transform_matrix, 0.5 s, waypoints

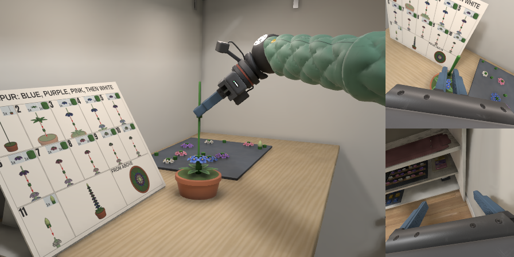R 455 -242 565, 84 0 -54, 0 -100 0, 110. L 888 398 965, 71 30 -64, 39 -92 0, 13. Base. Camera 492 1173 1082, 46 -87 -18, -88 -47 1
right matrix: 0.542 0.000 0.840 0.455 0.002 -1.000 -0.001 -0.242 0.840 0.002 -0.542 0.565; gripper: 0.110
left matrix: 0.591 0.388 0.707 0.888 0.249 -0.922 0.298 0.398 0.767 0.000 -0.641 0.965; gripper: 0.013
base: 0.000 0.000 0.000

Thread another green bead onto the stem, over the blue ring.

right matrix: 0.542 0.000 0.840 0.454 0.002 -1.000 -0.001 -0.242 0.840 0.002 -0.542 0.565
left matrix: 0.592 0.388 0.707 0.887 0.250 -0.922 0.297 0.398 0.766 0.001 -0.642 0.884; gripper: 0.010
